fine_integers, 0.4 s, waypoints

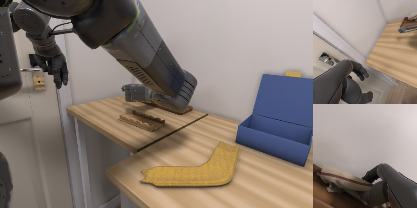R 593 -522 46, 41 -62 -67, 37 -56 74, 4, tips 14 35 124, 24 56 126, 6 53 125, -10 43 56, -22 42 51. L 409 -98 152, 0 0 -100, -100 -4 0, 36, tips 15 -22 124, 24 -72 125, 6 -72 125, -10 -41 66, -21 -39 60. Base. Camera -242 -285 273, 93 -22 -30, -22 -97 3
59282,-52203,4564,22243,6663,2978,398,1384,3530,12385,2410,5574,12557,617,5281,12487,-977,4279,5633,-2225,4212,5118,40866,-9786,15184,-22674,21717,-7,3581,1479,-2166,12418,2391,-7245,12534,646,-7249,12522,-979,-4066,6573,-2125,-3932,5961,0,0,0

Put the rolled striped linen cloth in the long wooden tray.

58302,-50896,3812,22921,6853,2738,0,1549,4330,12180,2267,5058,12402,630,5080,12327,-991,4200,5704,-2197,4222,5122,40841,-9789,15195,-22674,21720,-11,3604,1491,-2144,12420,2389,-7250,12532,644,-7254,12518,-981,-4069,6588,-2089,-3904,5913,8,-2,-4
